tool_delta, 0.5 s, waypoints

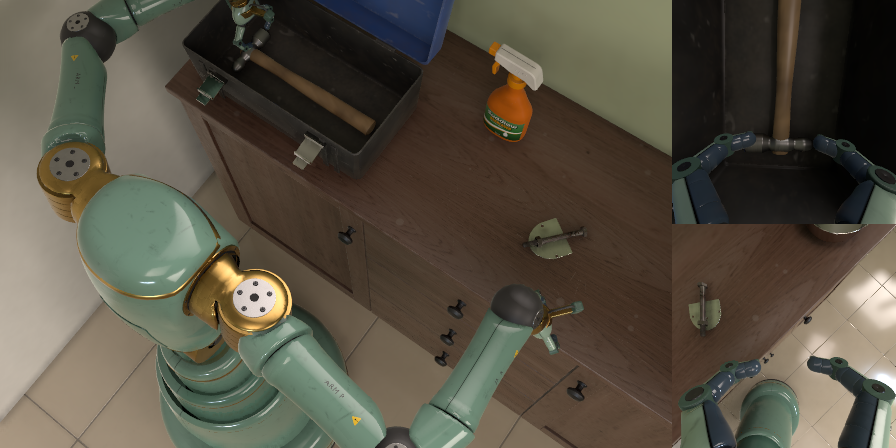R 245 1182 284, 43 90 10, 21 0 -98, 32, tips 0 -22 84, 0 21 85. L -219 1236 842, 21 97 -16, -59 0 -81, 40, tips 0 26 85, 0 -25 85. Camera 1337, -6 93 36, 100 6 0

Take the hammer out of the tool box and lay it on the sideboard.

R500500500500500500501t500500500i500500500 L482500569500500500504t500501500i500498500
